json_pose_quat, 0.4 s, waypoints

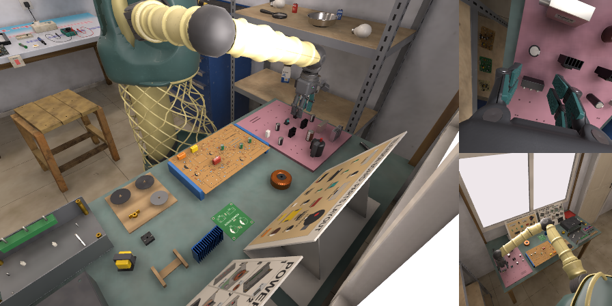R 731 -215 43, 0 0 -100, -54 -84 0, 61. Base. Camera 644 -1177 629, -18 71 -68, 97 24 0
{"arm": {"position": [0.731, -0.215, 0.043], "rotation": [0.001, -0.959, 0.283, 0.000], "gripper": 0.061}, "base": [0.000, 0.000, 0.000]}

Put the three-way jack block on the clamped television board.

{"arm": {"position": [0.733, -0.214, 0.027], "gripper": 0.056}}
